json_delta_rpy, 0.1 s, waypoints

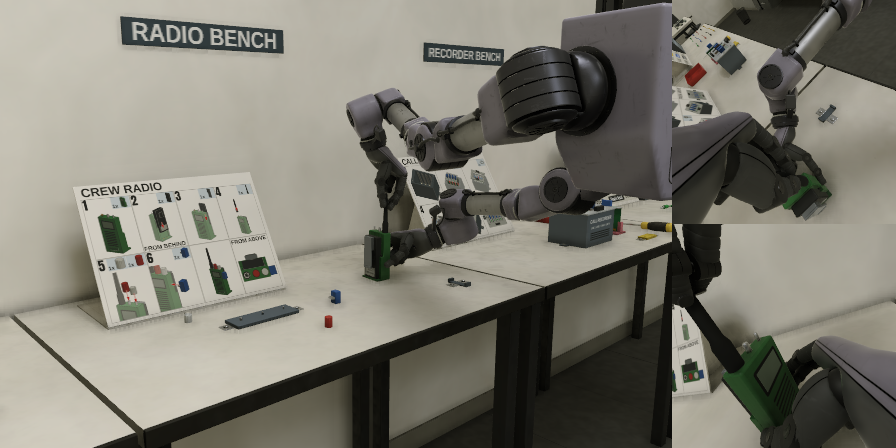R 678 104 844, -14 85 -50, 99 17 1, 54, tips 15 13 124, 24 82 125, 5 81 125, -12 43 55, -28 40 51. L 656 102 991, -4 27 -96, -1 96 27, 1, tips 20 -39 123, 22 -59 126, 5 -52 123, -12 -43 56, -28 -40 51. Base. Camera -640 875 1229, 88 -43 -19, -44 -90 -1

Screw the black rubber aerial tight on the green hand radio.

{"right": {"position": {"x": 0.1, "y": -0.2, "z": -1.2}, "rotation": {"roll": -0.1, "pitch": 0.1, "yaw": 0.0}, "grip": 0.41, "thumb": {"thumb_x": 1.7, "thumb_y": 34.1, "thumb_z": -8.0}, "index": {"index_x": 2.0, "index_y": -14.9, "index_z": -2.0}, "middle": {"middle_x": -2.0, "middle_y": -17.9, "middle_z": -4.8}, "ring": {"ring_x": 0.1, "ring_y": 0.0, "ring_z": -0.1}, "little": {"little_x": 0.2, "little_y": 0.1, "little_z": -0.1}}, "left": {"position": {"x": -0.2, "y": -0.8, "z": -1.3}, "rotation": {"roll": -3.6, "pitch": 1.7, "yaw": 12.5}, "grip": 0.26, "thumb": {"thumb_x": -4.0, "thumb_y": 14.0, "thumb_z": 0.0}, "index": {"index_x": 1.0, "index_y": -12.0, "index_z": -1.0}, "middle": {"middle_x": 0.0, "middle_y": -16.0, "middle_z": 1.0}, "ring": {"ring_x": 0.0, "ring_y": 1.0, "ring_z": 5.0}, "little": {"little_x": 0.0, "little_y": 1.0, "little_z": 4.0}}}
